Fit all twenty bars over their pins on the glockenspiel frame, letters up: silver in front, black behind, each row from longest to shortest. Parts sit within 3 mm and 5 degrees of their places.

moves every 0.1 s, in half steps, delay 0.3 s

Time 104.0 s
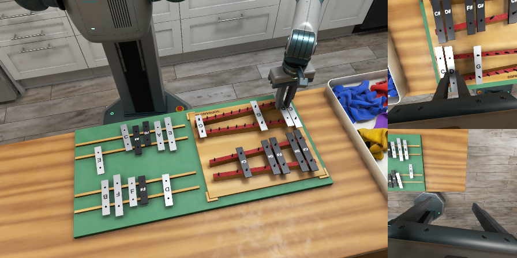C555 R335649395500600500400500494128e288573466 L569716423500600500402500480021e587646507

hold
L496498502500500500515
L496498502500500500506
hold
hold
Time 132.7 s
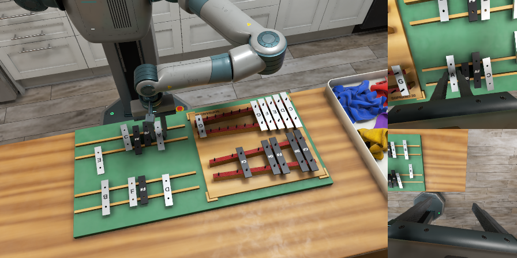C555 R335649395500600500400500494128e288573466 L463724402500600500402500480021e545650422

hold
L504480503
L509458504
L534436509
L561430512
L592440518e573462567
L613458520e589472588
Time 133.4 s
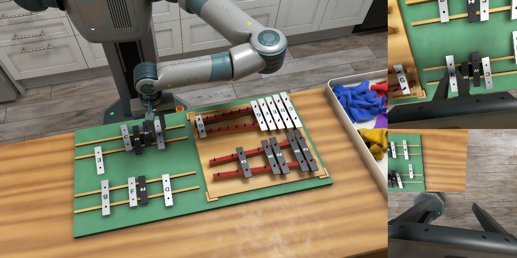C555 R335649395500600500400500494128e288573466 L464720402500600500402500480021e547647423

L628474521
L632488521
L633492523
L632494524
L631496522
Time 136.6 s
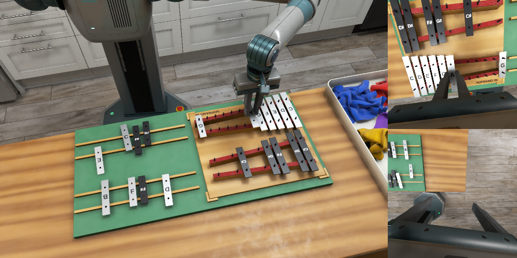C555 R335649395500600500400500494128e288572466 L541712414500600500402500480021e585645487

L499518503
L499518503
L499512503
hold
hold
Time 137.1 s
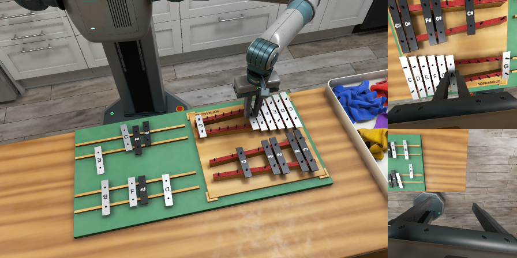C555 R335649395500600500400500494128e288572466 L541716415500600500402500480021e585646488

hold
hold
L499498503500500500515
L499498503500500500507
hold
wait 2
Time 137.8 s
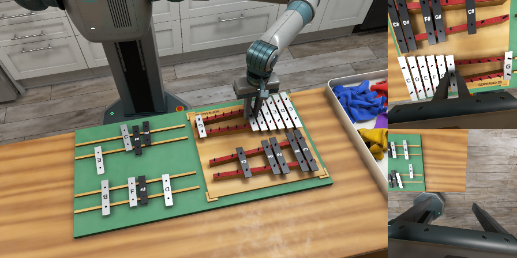C555 R335649395500600500400500494128e288572466 L541716415500600500402500480030e585646488

L498498501
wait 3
L495478498e501490493
Re500498496 L485460492e497484481
L453458473
L418472454
L391484439
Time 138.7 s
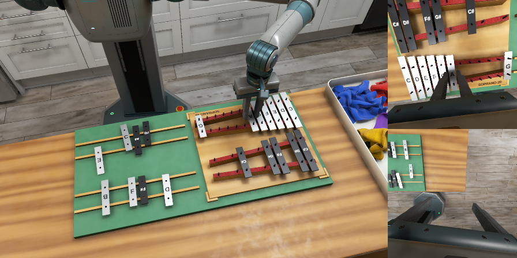C555 R335649395500600500400500494128e288572466 L541715414500600500402500480028e585645487

L380492431e453490368
L379496429
L380496431
L379496434
L379498434
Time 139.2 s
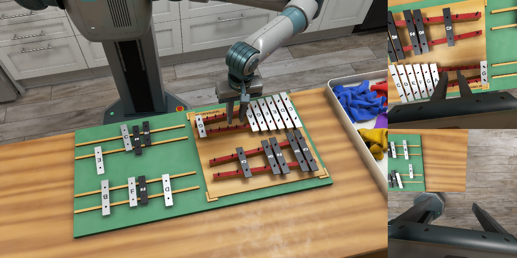C555 R335649395500600500400500494128e288573466 L519710401500600500402500480028e577643463

L380498435
L380498435e415496394
L380498435e409492399
L379498432
L379500432
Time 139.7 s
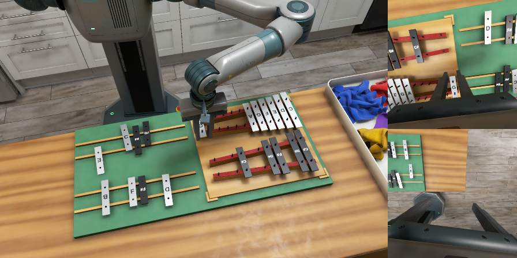C555 R335649395500600500400500494128e288573466 L496710387500600500402501480028e561642437

L378498430
L376496431
L376494431
L376496431e372498433
L379500432e373502442
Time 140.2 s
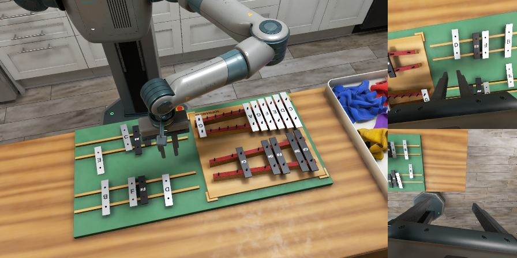C555 R335649395500600500400500494128e288573466 L466710370501600501402501480028e537642416

L381506433e370504450
L384514433e371512459
L393526438e373516467
L405534443
L434542458
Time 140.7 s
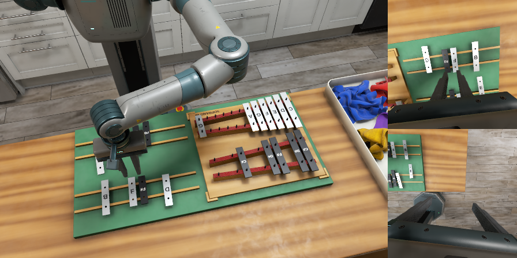C555 R334649395500600500400500494128e288572466 L439711355500600501402501480028e509642403

L463542474
L487530489
hold
hold
hold
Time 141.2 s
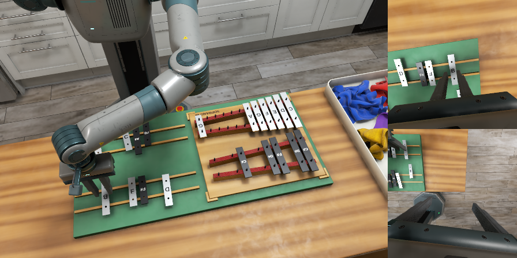C555 R334649395500600500400500494128e288572466 L425718346501600501402501480028e491647400

hold
hold
hold
L506498503
hold
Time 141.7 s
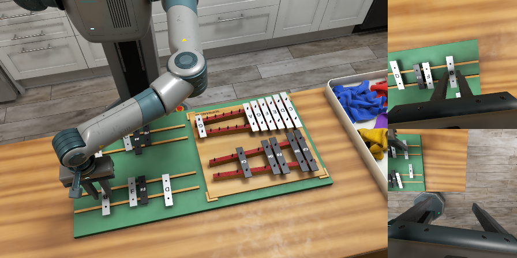C555 R334649395500600500400500494128e288572466 L425720346500600500402500480028e491647400

hold
hold
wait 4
L501508502
L501516502
L500522504
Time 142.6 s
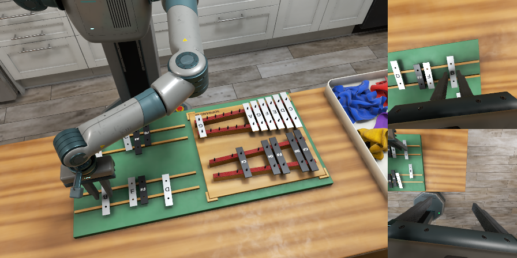C555 R334649395500600500400500494128e288572466 L426720346500600500402500480028e492647400

L502520504
L502514504
L501506502
hold
hold
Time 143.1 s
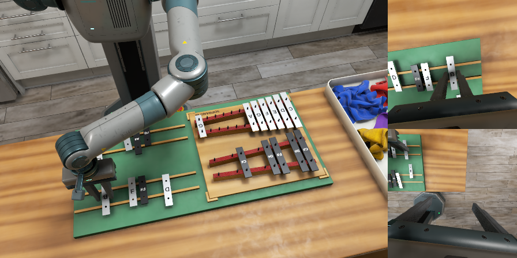C555 R334649395500600500400500494128e288572466 L426724346500600500402500480028e492650400

hold
L501498502500500500472
hold
hold
hold
hold
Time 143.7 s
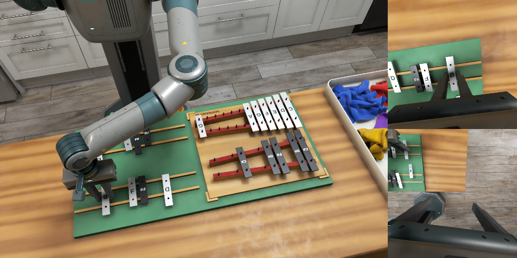C555 R334649395500600500400500494128e288572466 L425724346500600500402500480021e491650400

hold
L505476504
L510454510
L533434523
Re503500494 L558430539e572460511
L586440553e600462521
L601452564
L609470570
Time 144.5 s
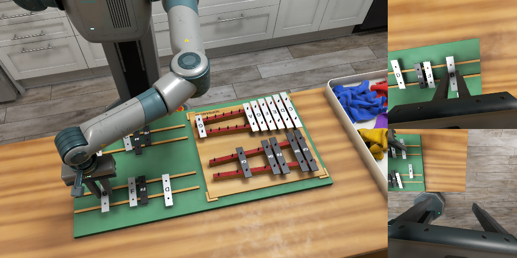C555 R334649395500600500400500494128e288572466 L428717348500600499402500480021e498645401

L612482571
L613492573
L615498574
L617502573e614502563
L619504572e611502569
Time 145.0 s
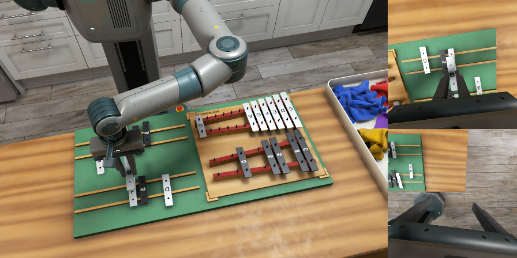C555 R335649395500600500400500494128e288573466 L450709362500600499402500480021e525641409

L619500572e607502576
L618498575e605500584
L616496576
L615498576
L614498575
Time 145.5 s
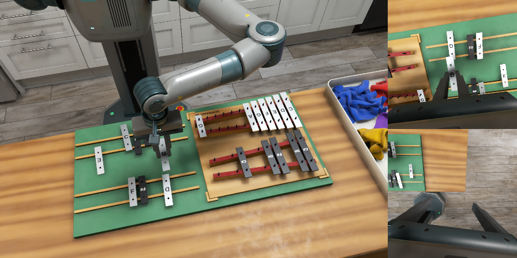C555 R335649395500600500400500494128e288572466 L475709377500600499402500480021e549641425

L613498573
L613498573
L614498572e571500614
L616500571
L615502569
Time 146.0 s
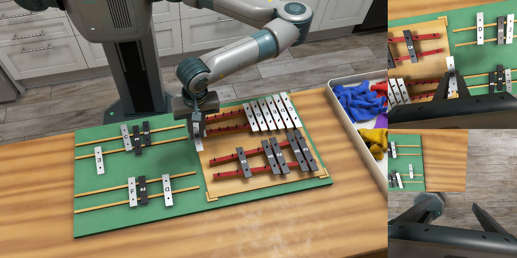C555 R335649395500600500400500494128e288573466 L500709393500600499402500480021e569642448

L610504568
L602506563
L579510548
L552514533
L526512518
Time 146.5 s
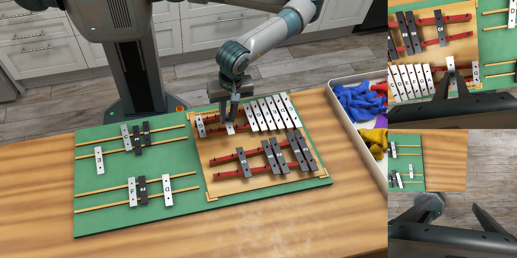C555 R335649395500600500400500494128e288573466 L527709409500600500402500480021e582644475

L511506508
hold
hold
hold
hold
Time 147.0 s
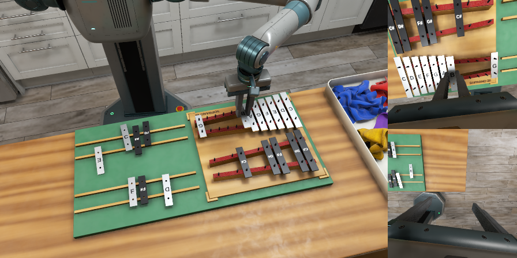C555 R335649395500600500400500494128e288573466 L534712413500600500402500480021e584645482

L498498501
L496498500
hold
hold
hold
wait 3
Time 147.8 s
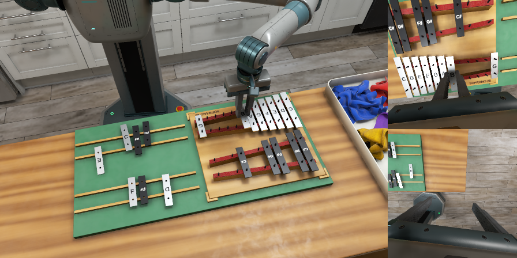C555 R335649395500600500400500494128e288573466 L534712413500600500402500480021e584645482

hold
L499502503
L501506502
L501512502
L498514501
L498516501
L498518501
L499512503
L499506503
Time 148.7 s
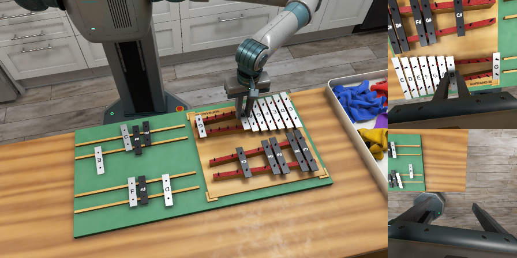C555 R335649395500600500400500494128e288573466 L534715413500600500402500480021e584646482

hold
hold
hold
L499498503498500501514
L499498503498500501507
hold
